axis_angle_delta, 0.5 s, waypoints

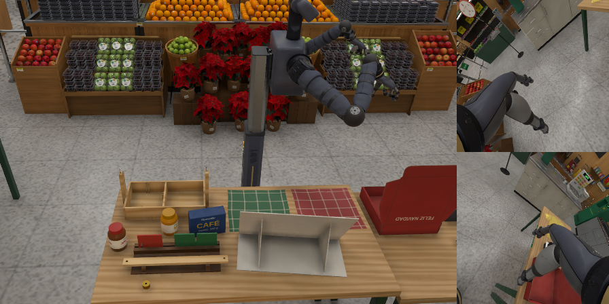R 488 -213 368, 0 0 -100, 100 0 0, 96, tips 15 -12 123, 24 105 124, 6 106 125, -10 40 66, -21 39 60. L 514 330 362, 0 0 -100, -100 0 0, 96, tips 15 12 123, 24 -105 124, 6 -106 125, -10 -40 66, -22 -39 60. Base. Camera -311 -1998 1231, 2 83 -56, 100 -1 2

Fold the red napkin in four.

right position: 0.0 -0.2 -0.1; rotation: 0.96 0.30 0.01 0.1; thumb: 0.0 0.0 0.0; index: 0.0 0.0 0.0; middle: -0.1 0.0 0.0; ring: 0.0 0.0 0.1; little: 0.0 0.0 0.0
left position: 0.1 -0.2 0.0; rotation: 0.89 0.46 -0.05 0.1; thumb: 0.0 0.0 0.0; index: 0.0 0.0 0.0; middle: 0.0 0.0 0.0; ring: 0.0 0.0 0.0; little: 0.0 0.0 0.1
base: 1.2 -0.1 -10.7
